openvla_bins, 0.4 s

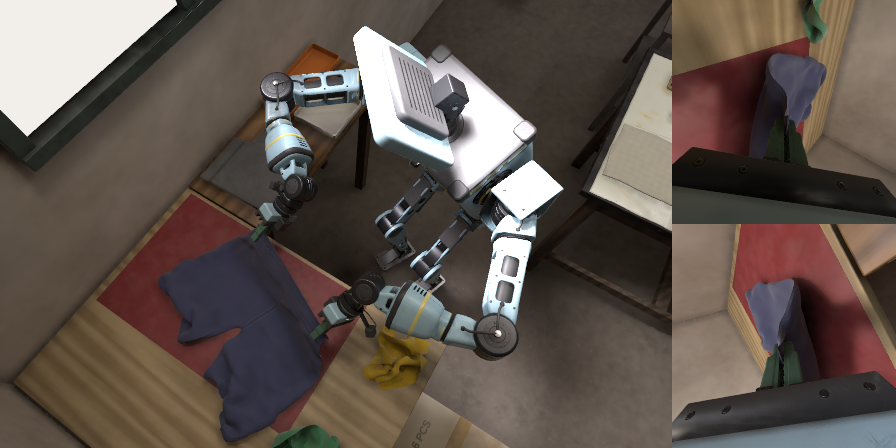R -229 38 1348, -64 65 41, 55 2 83, 3. L -51 293 1232, -64 65 41, -55 -2 -83, 3. Base. Camera 1364, 0 -44 -90

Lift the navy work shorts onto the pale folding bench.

157 130 173 129 129 125 0 156 124 164 131 131 127 4 128 128 128
